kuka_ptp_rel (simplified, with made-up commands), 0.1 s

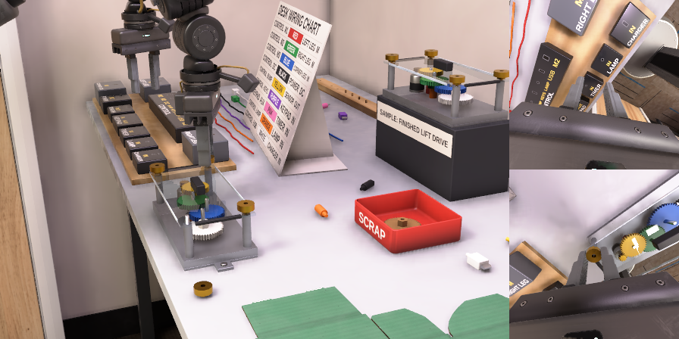R joints 119 10 -129 110 -50 17 -153, 487 -118 890, 0 0 -100, -36 -93 0, 24. L joints 120 29 -111 125 -70 18 -66, 434 192 953, 0 0 -100, -94 -33 0, 35. Torso joints 654. Base. Camera 251 -1207 1272, 27 90 -35, 95 -30 -3

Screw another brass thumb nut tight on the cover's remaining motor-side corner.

R: PTP_REL {A1 -0.39, A2 0.32, A3 0.72, A4 0.00, A5 -0.82, A6 -0.21, A7 5.82}
R: GRIP(20.2)
L: PTP_REL {A1 0.01, A2 -0.02, A3 0.02, A4 0.03, A5 0.00, A6 0.00, A7 0.06}
